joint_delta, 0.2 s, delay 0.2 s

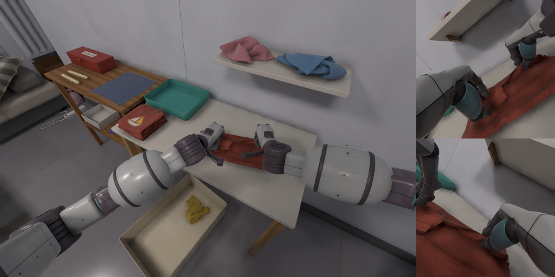R joints 93 43 -97 108 -3 -63 95, 779 -100 775, 42 1 -91, 91 4 42, 0, tips 21 49 154, 30 66 156, 6 62 154. L joints 49 34 -42 116 1 -59 46, 723 84 788, 38 -8 -92, -91 18 -39, 22, tips 22 -37 153, 30 -79 154, 6 -80 155. Torso joints 429. Base. Head 12 48. Camera 216 16 1381, 66 14 -74, 21 -98 0

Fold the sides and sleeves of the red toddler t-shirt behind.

Rt505539482i499472487m501489495 L563527483505639447442501t500501501i500500500m500500499 B500500500 E500500
